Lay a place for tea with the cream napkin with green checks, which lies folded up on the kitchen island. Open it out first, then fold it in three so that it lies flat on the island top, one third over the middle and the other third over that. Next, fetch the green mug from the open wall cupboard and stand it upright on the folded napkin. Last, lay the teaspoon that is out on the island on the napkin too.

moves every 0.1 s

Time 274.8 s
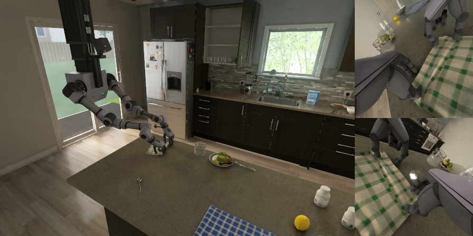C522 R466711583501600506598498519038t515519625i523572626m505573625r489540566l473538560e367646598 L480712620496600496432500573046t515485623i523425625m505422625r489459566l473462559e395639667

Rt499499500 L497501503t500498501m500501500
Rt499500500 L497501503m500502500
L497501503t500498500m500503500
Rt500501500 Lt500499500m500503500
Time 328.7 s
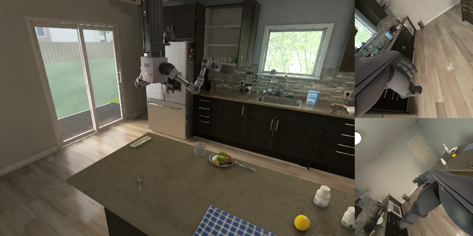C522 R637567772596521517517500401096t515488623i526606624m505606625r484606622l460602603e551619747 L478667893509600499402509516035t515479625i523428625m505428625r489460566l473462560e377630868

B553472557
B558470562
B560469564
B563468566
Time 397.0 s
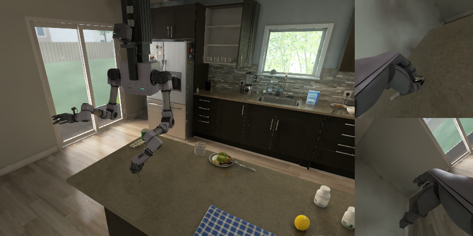C522 R280634564418520447446500584096t515488623i526605624m505606626r484606622l460602603e355651644 L434698506485598490587518546015t515470624i522439625m505440625r488458559l473461554e482651597

B505449544
B506443550
B507438555
B508434558
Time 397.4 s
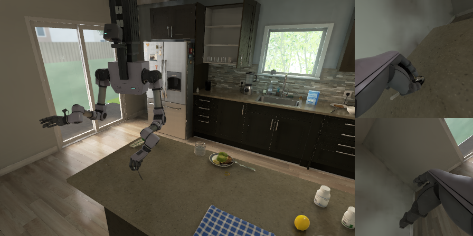C522 R269634548427520435434500575096t515488623i526605624m505606626r484606622l460602603e332651638 L431698515487598488579518559015t515470624i522439625m505440625r488458559l473461554e465651611

B508433559
B508435558
B507437555
B506442550
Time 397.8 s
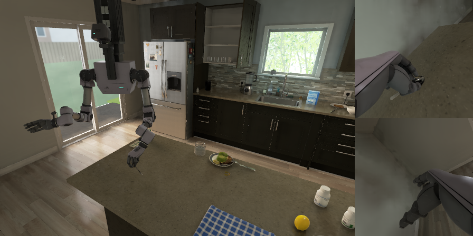C522 R260634528439520424422500563096t515488623i526605624m505606626r484606622l460602603e307651628 L424698523489598486568518571015t515470624i522439625m505440625r488458559l473461554e442651624

B505450544
B504459537
B503469528
B502480518
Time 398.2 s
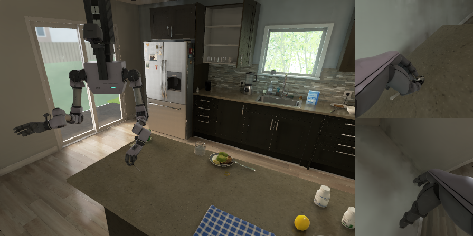C522 R256634516447520418416500554096t515488623i526605624m505606626r484606622l460602603e291651619 L420698528491598485561518578015t515470624i522439625m505440625r488458559l473461554e426651630

B501490509
B498494506
B494489511
B490478520
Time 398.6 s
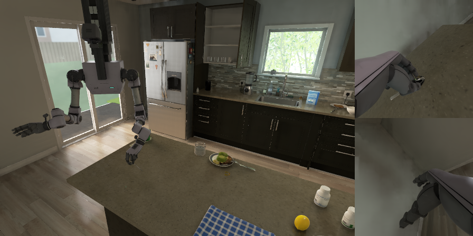C522 R256635514450520416414501551096t515488623i526605624m505606626r484606622l460602603e287651618 L421698531491598485558517579015t515470624i522439625m505440625r488458559l473461554e422651632

B486466530
B482458539
B479451546
B477444551
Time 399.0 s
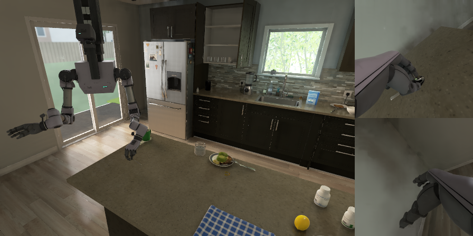C522 R254635509460520411409500541096t515488623i526605624m505606626r484606622l460602603e274651616 L415698545493598484548517586015t515470624i522439625m505440625r488458559l473461554e406651645

B476439555
B475438557
B475437558
B475439556
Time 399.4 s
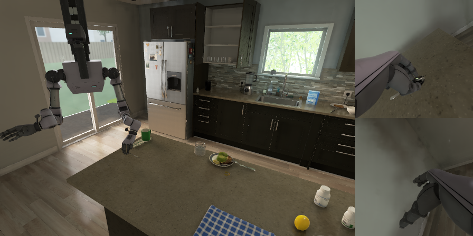C522 R251634503474520406404500527096t515488623i526605624m505606626r484606622l460602603e253651610 L405698562495598483535518592015t515470624i522439625m505440625r488458559l473461554e378651662

B476442553
B478446550
B481454543
B484461536
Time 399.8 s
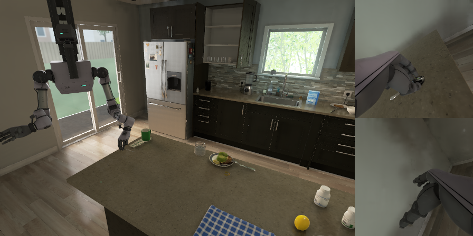C522 R249634495489520403401500511096t515488623i526605624m505606626r484606622l460602603e235651603 L391698579498598482520518596015t515470624i522439625m505440625r488458559l473461554e352651672

B487471527
B492481518
B496492508
hold
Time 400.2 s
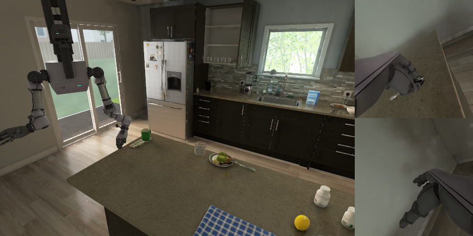C522 R249634493494520402400500506096t515488623i526605624m505606626r484606622l460602603e229651599 L387698583499598482515518597015t515469624i522439625m505440625r488458559l473461554e341651675

hold
hold
hold
hold
hold
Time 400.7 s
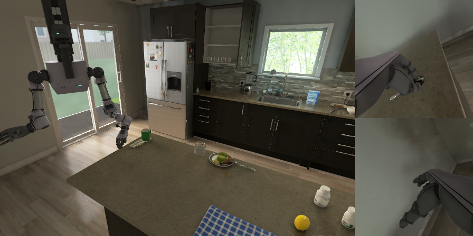C522 R249634493494520402400500506096t515488623i526605624m505606626r484606622l460602603e229651599 L388698583499598482515517597015t515470624i522439625m505440625r488458559l473461554e341651675

L503500503501495500500
L506500507502490501500
L508500511503486501500
L510500513504484501500
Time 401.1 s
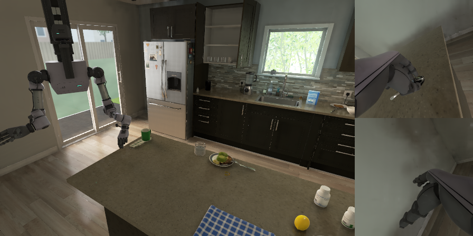C522 R249634493494520402400500506096t515488623i526605624m505606626r484606622l460602603e229651599 L389698585500599484506516599015t515469624i522439625m505440625r488458559l473461554e339652677

L510501514505482501500
L511501514505481501500
L511500513504481501500i500502499
L511500514504481501500t501494499
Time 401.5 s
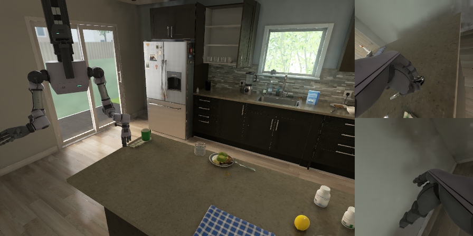C522 R249634493494520402400500506096t515488623i526605624m505606626r484606622l460602603e229651599 L394699592501600492476508597015t515470624i522439625m505440625r488458559l473461554e336652679

L511501514505481501500t501493498i500503499m500504499r500500499l500499499
L511502514505482501500
L510502513504482501500
L509502512504482501500r500500499l500500499
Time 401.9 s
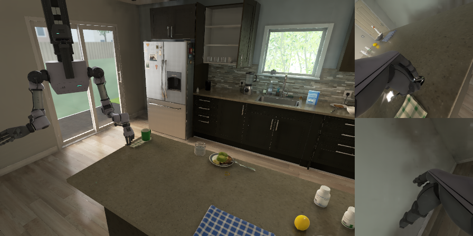C522 R249634493494520402400500506096t515488623i526605624m505606626r484606622l460602603e229651599 L399699598500600498450501586015t515470624i522440625m505440625r488458558l472460553e334653680

L508503511504482502500
L509503510503482503500
L509503511503481503500t500495499i500501500m500502499
L508503511503481503500r500500501l500500501
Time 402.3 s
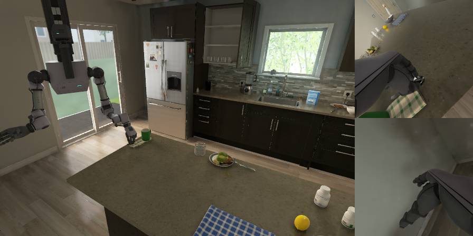C522 R249634493494520402400500506096t515488623i526605624m505606626r484606622l460602603e229651599 L402700602496600502431496572015t515470624i522440625m505440625r488458558l472461552e333653679

L507504510503482504500t501494499
L508504510503482504500
L509504510504481503500
L508505510503482503500
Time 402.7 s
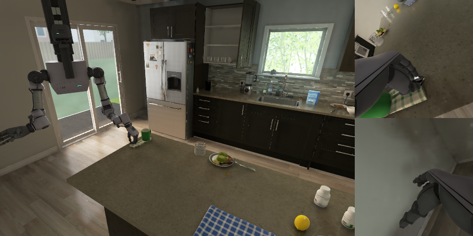C522 R249634493494520402400500506096t515488623i526605624m505606626r484606622l460602603e229651599 L405702607489599504414489550015t515469624i522439625m505440625r488458558l472461553e335652677

L506506508502486502500
L505508508502490501500
L504509505
L503510504
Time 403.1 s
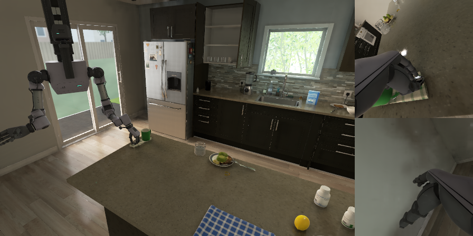C522 R249634493494520402400500506096t515488623i526605624m505606626r484606622l460602603e229651599 L408706611486599505406485532015t515469624i522439625m505440625r488458559l472461553e336652676

L502508502500500500500
L500506502
L500503500
hold
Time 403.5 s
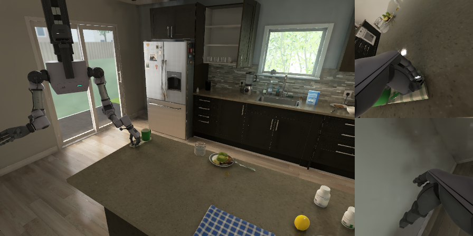C522 R249634493494520402400500506096t515488623i526605624m505606626r484606622l460602603e229651599 L408708612486599505406485532015t515469624i522439625m505440625r488458559l472461553e336652677

hold
L500500500
Lt500496499r500500501
Lt500499500i500501500m500501500
L501501501t500501500i500499500m500499500r500500499
Lr500500499
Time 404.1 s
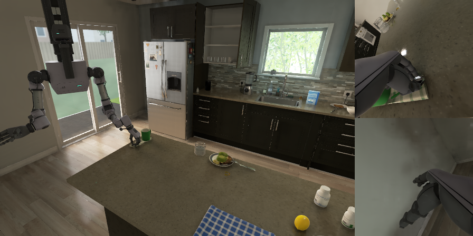C522 R249634493494520402400500506096t515488623i526605624m505606626r484606622l460602603e229651599 L409709612486599505406485532016t515470625i522439625m505440625r488458559l472461553e336652677

Lt500501500i500498500m500499500
L500499500t500503500i500496500m500495500r500501502l500501502
Lt500506500i501493500m500492500r500501505l500501504
L500498501t500508500i501491500m500490500r500501505l500501504
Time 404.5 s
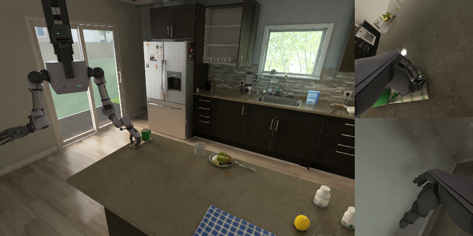C522 R249634493494520402400500506096t515488623i526605624m505606626r484606622l460602603e229651599 L409708612486599505406485532023t515473625i522435625m505435625r489459561l473461555e337652677

L500496501t500507500i501492500m500492500r500501505l500501504
L500494500
L500491500
L500486499r500500501
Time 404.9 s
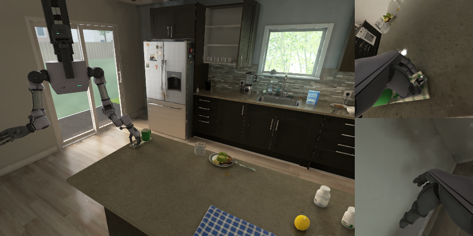C522 R249634493494520402400500506096t515488623i526605624m505606626r484606622l460602603e229651599 L409706612486599505406485532038t515480625i523427625m505427625r489460565l473462559e337652677

L499480499
L498473497
L498468497500502500500
L496467495500508500500
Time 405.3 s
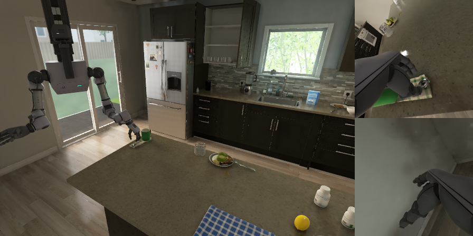C522 R249634493494520402400500506096t515488623i526605624m505606626r484606622l460602603e229651599 L408695611486599505407485533038t515480625i523427625m505427625r489460566l473462559e337652677

L495469495500513499500
L494470494499516499500
L493471494499518499500
L493470494499518499500
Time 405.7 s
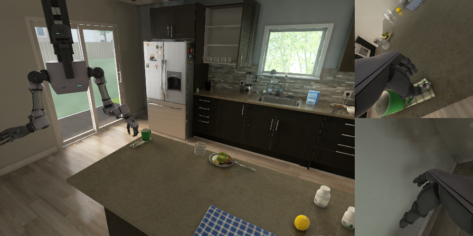C522 R249634493494520402400500506096t515488623i526605624m505606626r484606622l460602603e229651599 L405682609489599507416487553038t515480625i523427625m505427625r489460566l473462559e339652678

L493470494499517499500
L494470494498517499500
L494471494498517499500
L494476495499514499500
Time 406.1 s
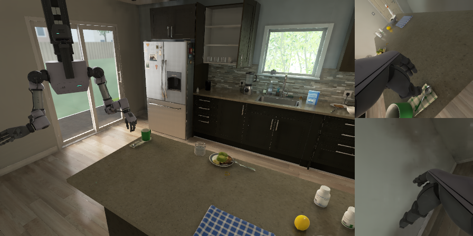C522 R249634493494520402400500506096t515488623i526605624m505606626r484606622l460602603e229651599 L403669606493600507432491573038t515480625i523427625m505427625r489460566l473462559e343651678

L496483497500510499500
L498491498500505500500
hold
hold
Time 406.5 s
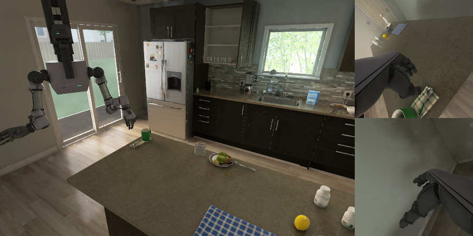C522 R249634493494520402400500506096t515488623i526605624m505606626r484606622l460602603e229651599 L402664605495600507439491579038t515480625i523427625m505427625r489460566l473462559e345650677

hold
hold
hold
hold
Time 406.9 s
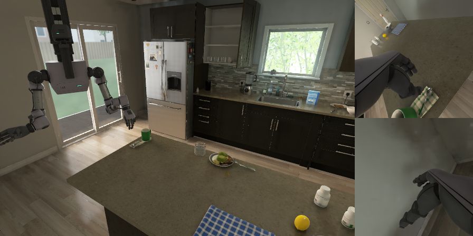C522 R249634493494520402400500506096t515488623i526605624m505606626r484606622l460602603e229651599 L402664605495600507439491578038t515480625i523427625m505427625r489460566l473462559e345650678

hold
hold
hold
hold
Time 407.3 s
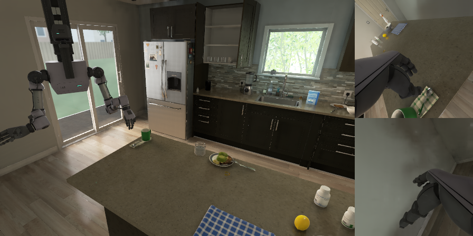C522 R249634493494520402400500506096t515488623i526605624m505606626r484606622l460602603e229651599 L402664605495600507439491578038t515480625i523427625m505427625r489460566l473462559e345650678

done
